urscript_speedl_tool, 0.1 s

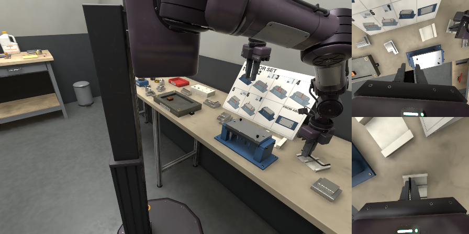R 519 478 559, 0 100 1, 97 0 26, 5. L 309 226 742, 0 100 0, 30 0 -95, 26. Base. Camera 510, 0 49 87, 100 -1 0

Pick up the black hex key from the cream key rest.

speedl(in_tool([0.001, 0.000, -0.016, 0.00, 0.00, 0.00]), a=5) # right
rq_move(255) # right
speedl(in_tool([0.000, 0.000, 0.000, 0.00, 0.00, 0.00]), a=5) # left
rq_move(196) # left
set_base([0.000, 0.000, 0.00])
